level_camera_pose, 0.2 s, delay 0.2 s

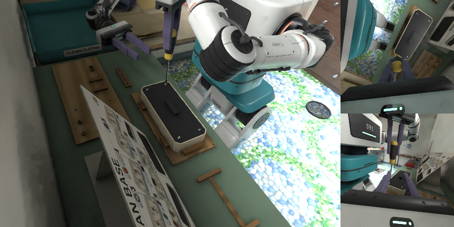R -59 439 668, 74 7 -67, -67 0 -74, 44. L 31 368 628, -1 100 0, -44 -1 -90, 29. Base. Camera 583, 7 74 67, 100 -9 0
R485610417574507433433500426044 L508592407499600500456499410029 B500500500

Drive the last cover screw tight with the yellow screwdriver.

L508592407499600500505500400000
